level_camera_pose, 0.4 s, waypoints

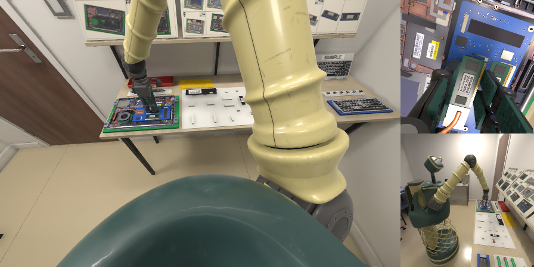R -262 491 538, 0 100 -2, 8 -2 -100, 29. Base. Head -27 54. Camera 541, 0 81 59, 100 0 0
R434623385500600498508498400029 B500500500 E500500

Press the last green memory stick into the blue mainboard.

R434623385500600500508500400021 E501500
